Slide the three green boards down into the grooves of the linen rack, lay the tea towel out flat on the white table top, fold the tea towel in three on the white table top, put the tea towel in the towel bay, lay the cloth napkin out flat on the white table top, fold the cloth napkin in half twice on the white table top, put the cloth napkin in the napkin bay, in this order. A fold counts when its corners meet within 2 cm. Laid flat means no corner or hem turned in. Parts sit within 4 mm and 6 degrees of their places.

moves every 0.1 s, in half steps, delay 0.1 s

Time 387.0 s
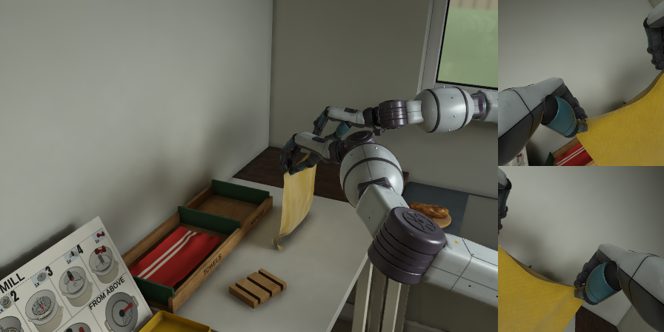C524 R557662683446581523425441532000t522545654i530563655m505561654e721634680 L530662627451581532568559456000t521455655i529437655m506437656e576639482

R461460519500500498500 L460460521500500500500
R469470514 L469472516500500500500
R479480511 L479480511
R490490505 L488490505500500500500
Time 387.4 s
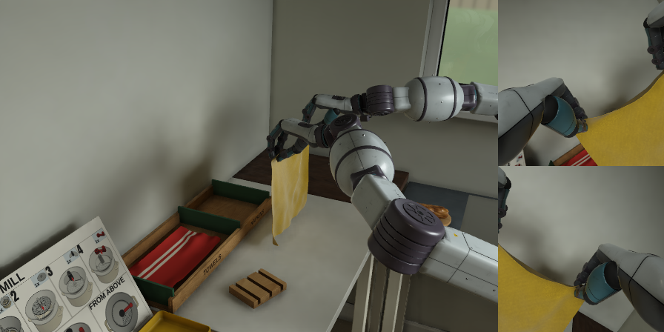C524 R549654687448582523424443532000t522546654i530563655m505561654e713629676 L522654631452582532568558455000t521455655i529437655m506437656e577638487

hold
L500500500
hold
hold
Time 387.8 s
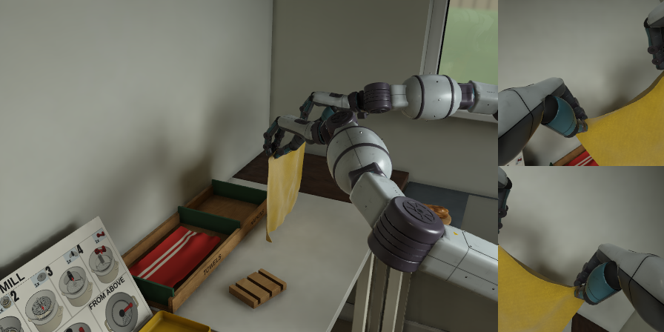C524 R548653687447582523425443532000t522546654i530563655m505561654e711628675 L520653632452582532568557455000t521455655i529437655m506437656e577638488

hold
hold
hold
hold
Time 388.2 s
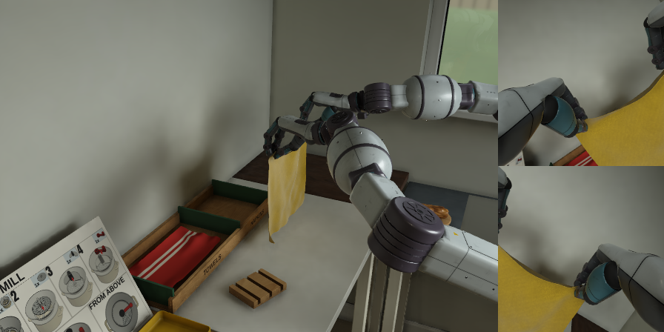C524 R548653687447582523425442532000t522546654i530563655m505561654e711629675 L520653632452582532568558455000t521455655i529437655m506437656e577638488

hold
hold
hold
hold
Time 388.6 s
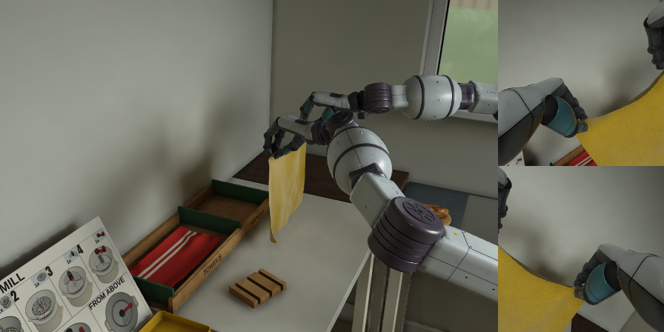C524 R548653687447582523425442532000t522546654i530563655m505561654e711629675 L520653632452582532568558455000t521455655i529437655m506437656e577638488

hold
hold
hold
hold
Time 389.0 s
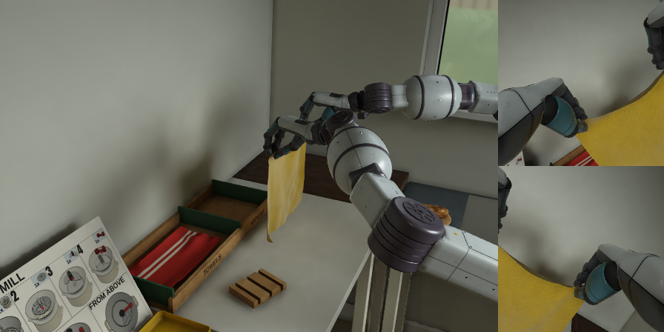C524 R548653687447582523425442532000t522546654i530563655m505561654e711629675 L520653632452582532568558455000t521455655i529437655m506437656e577638488

hold
hold
hold
hold
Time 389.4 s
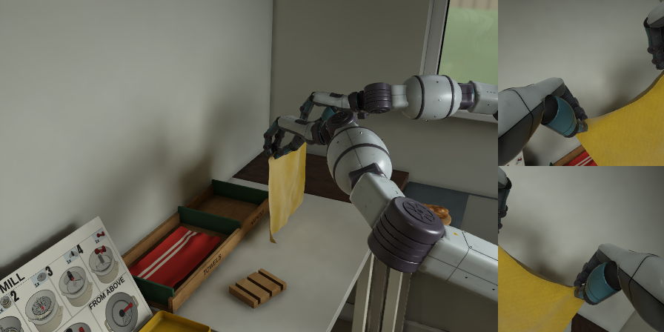C524 R548653687447582523425442532000t522546654i530563655m505561654e711629675 L520653632452582532568558455000t521455655i529437655m506437656e577638488

hold
hold
hold
hold
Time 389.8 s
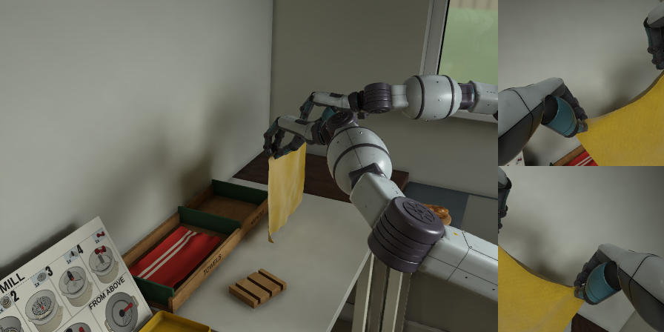C524 R548653687447582523425442532000t522546654i530563655m505561654e711629675 L520653632452582532568558455000t521455655i529437655m506437656e577638488

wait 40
R498500500
R492500495 L492500495
R485502489 L485500489
R473502480500500502500 L471500480502500502500
R462502475 L462502475e495506478
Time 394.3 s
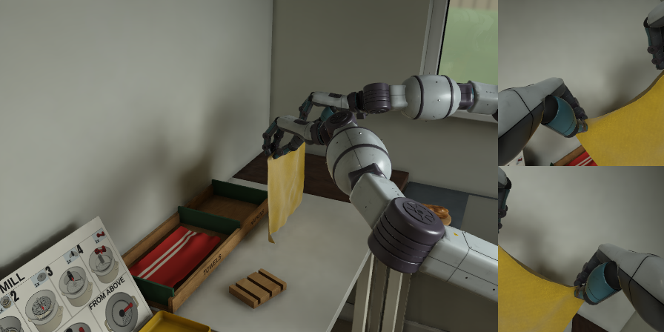C524 R546653686447582523425442532000t522546654i530563655m505561654e709628674 L518653630452582532568558455000t521455655i529437655m506437656e577639486

R456502473502500504500 L454504471502500504500
R452502471 L454502471502500504500
R454504473502500504500 L452504471504500504500
R452502473502500504500 L452502475e495512480
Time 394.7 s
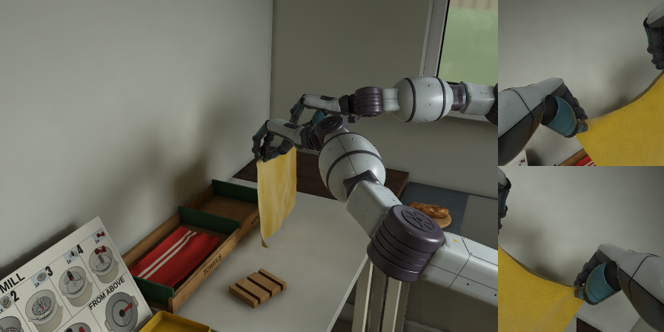C524 R538653681446581523426441532000t522546654i530563655m505561654e702628672 L510654625450580532567560456000t521455655i529437655m506437656e576640483

R452508475504500506500 L450508475504500504500
R454510475504500506500 L451510477
R459514479 L457514477504500504500
R465518484502500504500 L467516484
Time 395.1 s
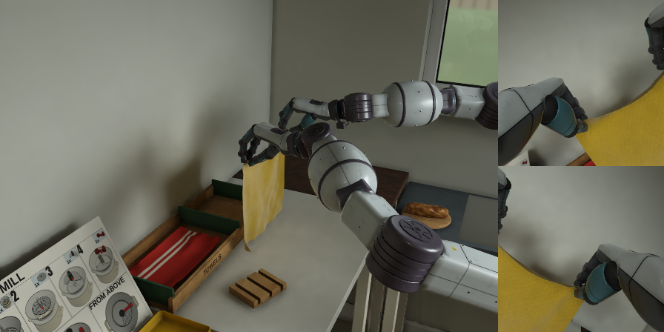C524 R528654676443578524428438531000t522545654i530563655m505561654e693629669 L500655620448578534566562457000t521455655i529437655m506437656e575644479

R473516488502500504500 L477514488502500504500e497510490
R482512493 L484510493
R494508500 L494510500
R506512502 L504514502
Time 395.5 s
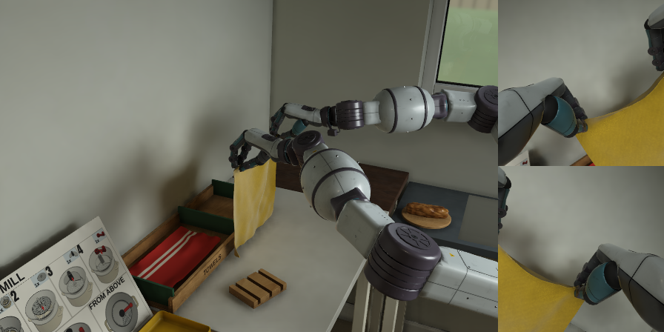C524 R522657673442577525429436530000t522545654i530563655m505561654e688631667 L495657617446577535564564458000t521455655i529437655m506437656e574646477

R511518509 L511518509
R517524515 L517522515
R523524522 L523520520
R527520522 L527518522
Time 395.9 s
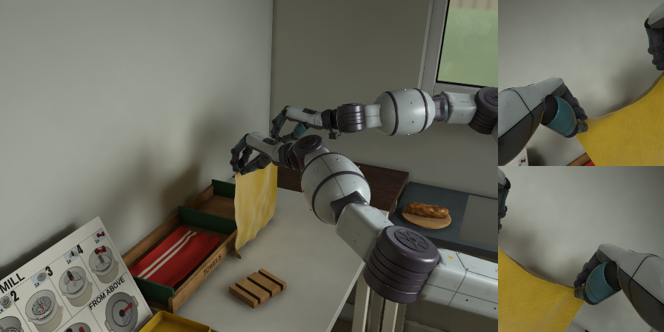C524 R524661674441577525429436530000t522545654i530563655m505561654e689633669 L496661619446577535564564458000t521455655i529437655m506437656e573648477

R528512524 L528512524e501498516
R530508524500500498500 L530510524498500498500
R531508522 L530508524
R531508522498500498500 L531510522
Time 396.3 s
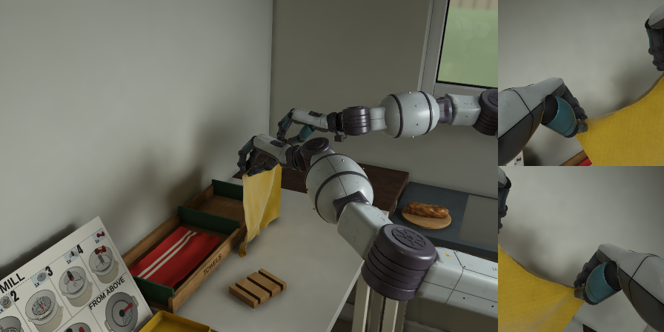C524 R530664680442577525429436530000t522545654i530563655m505561654e696635673 L503664624447577535565563458000t521455655i529437655m506437656e573648481

R531510522498500498500e529510514 L531512520498500498500e503496516
R531510522498500496500 L531512520
R533512520498500496500 L535510520498500496500
R533506518 L535508518
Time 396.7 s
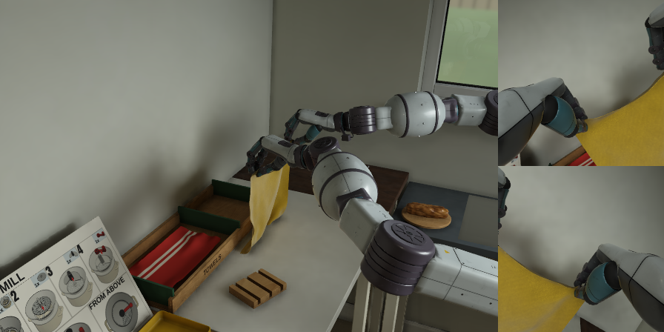C524 R536666684443578525428438531000t522545654i530563655m505561654e701636675 L508666628448578534565562457000t521455655i529437655m506437656e574648484

R535512514498500496500 L533510514498500498500
R533514510498500496500 L533514512496500498500e503492510
R532518508498500496500 L532518508496500496500
R532520504498500496500 L534520506
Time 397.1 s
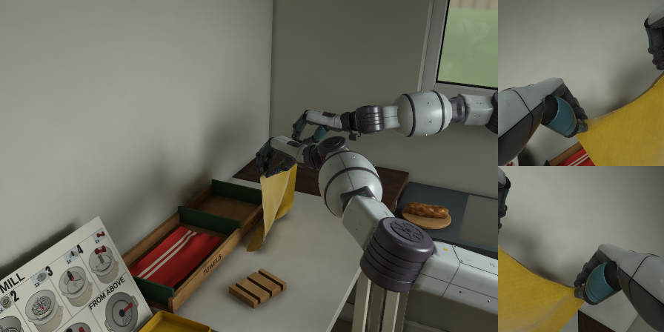C524 R543668687445580524427440531000t522546654i530563655m505561654e707637678 L515669631449579533566561456000t521455655i529437655m506437656e574648486

R532522502 L530524502498500496500
R530522498498500498500 L530524500
R526524498498500498500 L524522498498500498500
R522520497498500496500 L522520497498500498500e500498498
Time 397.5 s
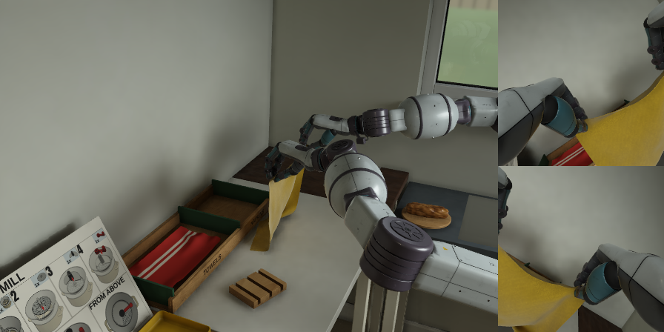C524 R549673687446581523426441532000t522546654i530563655m505561654e713638680 L521673632451581532568559456000t521455655i529437655m506437656e574648486

R514516497 L514514497
R510510497 L510510499
L506508498
hold
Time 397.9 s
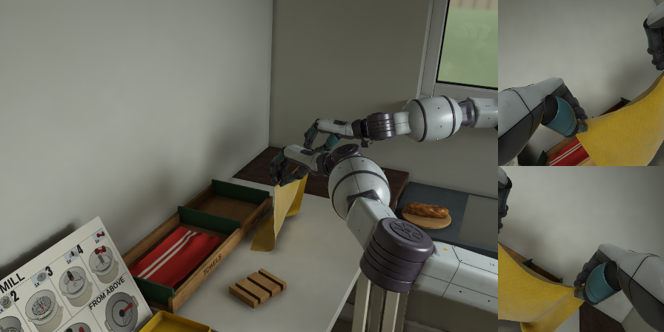C524 R553676687447582523425443532000t522546654i530563655m505561654e716639681 L525676631451581532568558455000t521455655i529437655m506437656e574649486

hold
hold
hold
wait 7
R496494502 L496498502
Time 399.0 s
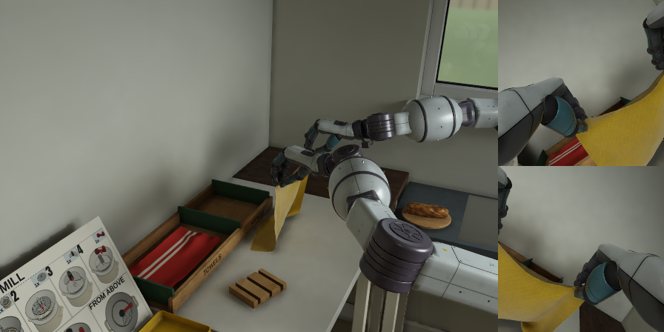C524 R553676687447582523425443532000t522546654i530563655m505561654e716639681 L525676631452582532568558455000t521455655i529437655m506437656e574649486

R492486505 L492494503
R483476509500500502500 L487490507
R477472510 L485486509502500502500
R473468512502500504500 L483482511502500504500
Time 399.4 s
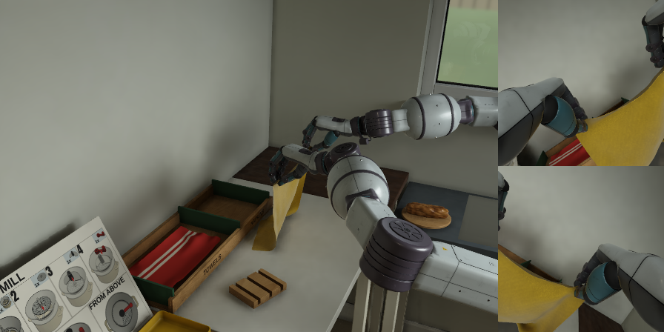C524 R551673688447582523425442532000t522546654i530563655m505561654e714638680 L523675632452582532568558455000t521455655i529437655m506437656e574648487

R471464514e477494490 L481482513502500504500
R471464518502500504500 L481482513e503494512
R471464518 L479484513502500502500
R471462516502500504500 L479478513
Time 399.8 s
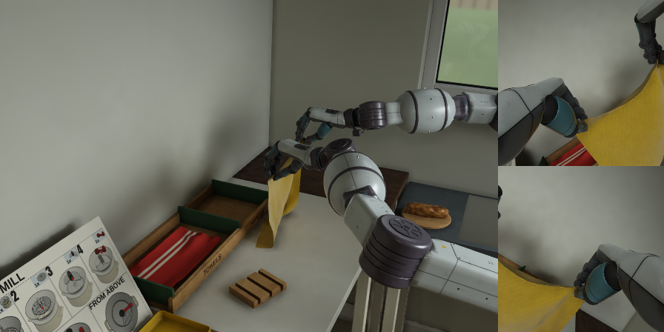C524 R544666691445580523426440532000t522546654i530563655m505561654e710636678 L519672635450580532567559456000t521455655i529437655m506437656e574648489

R473466514 L481484513502500502500
R473470514 L483484513
R477474516502502502500 L485490513502500502500
R481480511 L489492509e503494508
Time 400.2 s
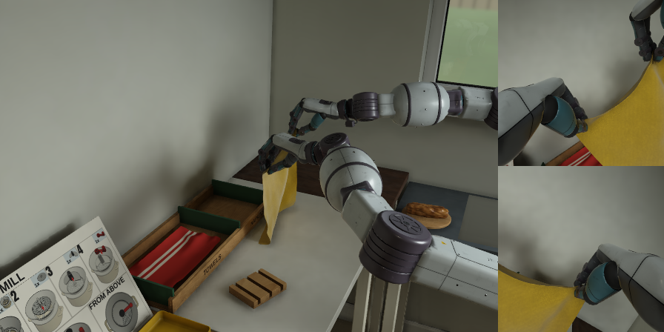C524 R539659694444580524427439531000t522546654i530563655m505561654e704632675 L516668637449580533566561456000t521455655i529437655m506437656e574647492

R487486507 L494494506502500502500
L496494502
R498496500
hold
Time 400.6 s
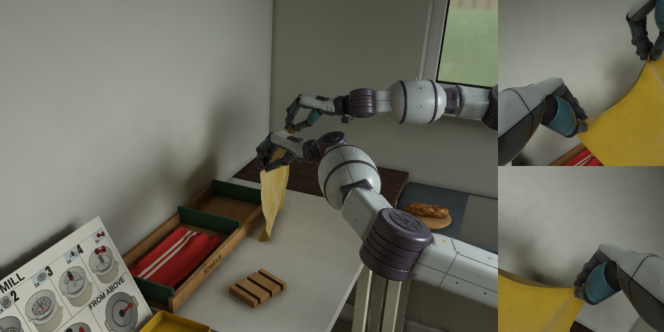C524 R537657695444579525427439531000t522546654i530563655m505561654e702631673 L514667638448579534566562457000t521455655i529437655m506437656e575647493

hold
hold
hold
hold
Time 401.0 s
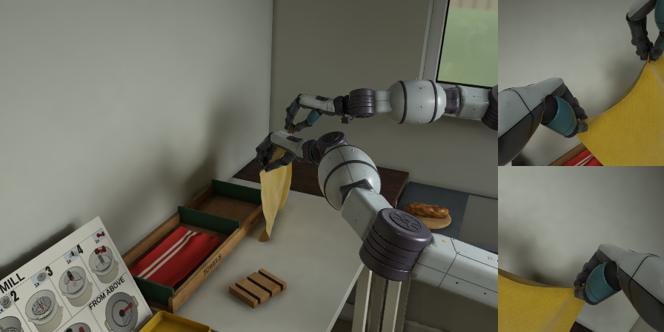C524 R537657695444579525428439531000t522546654i530563655m505561654e701631673 L514667638448579534566562457000t521455655i529437655m506437656e575647493

hold
hold
hold
hold
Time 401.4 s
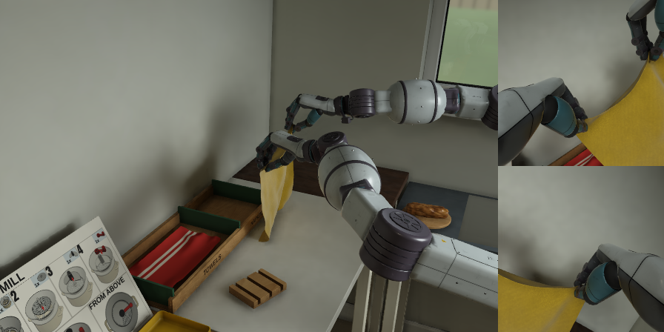C524 R537657695444579525428439531000t522546654i530563655m505561654e701631673 L514667638448579534566562457000t521455655i529437655m506437656e575647493

hold
hold
hold
hold
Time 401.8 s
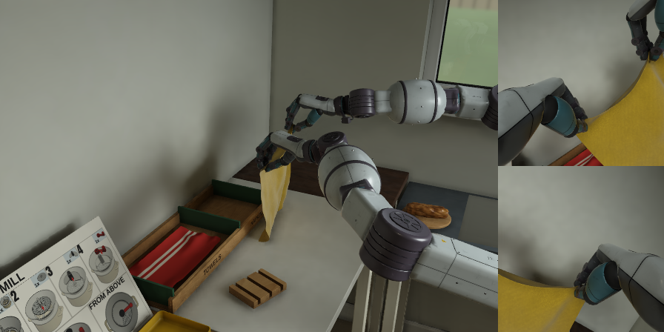C524 R537657695444579525428439531000t522546654i530563655m505561654e701631673 L514667638448579534566562457000t521455655i529437655m506437656e575647493

hold
hold
hold
hold
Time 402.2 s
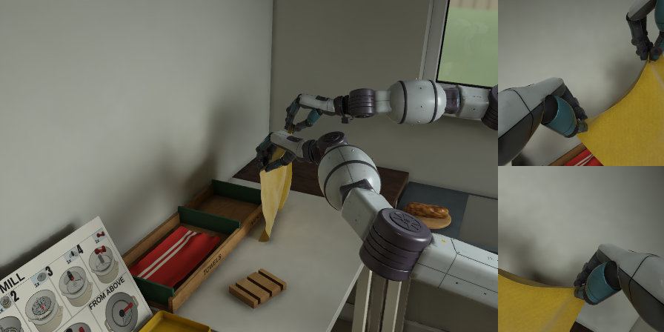C524 R537657695444579525428439531000t522546654i530563655m505561654e701631673 L514667638448579534566562457000t521455655i529437655m506437656e575647493

hold
hold
hold
hold
hold
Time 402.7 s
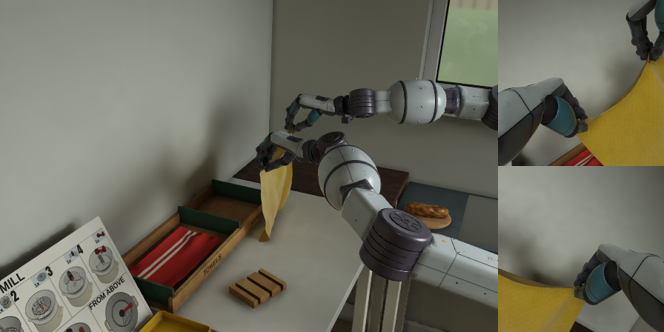C524 R537657695444579525428439531000t522546654i530563655m505561654e701631673 L514667638448579534566562457000t521455655i529437655m506437656e575647493

hold
hold
R506504500 L506500498
R512510499 L512502495
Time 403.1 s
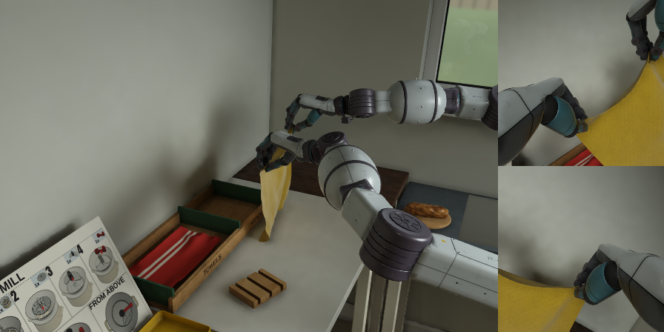C524 R537657695444579525428439531000t522546654i530563655m505561654e702631674 L514667638448579534566562457000t521455655i529437655m506437656e575647493

R522520495498500498500 L523506491498500498500
R529528492 L527510490496500496500
R533532490498500498500 L531514490
R533536490 L529518490498500498500e499498488
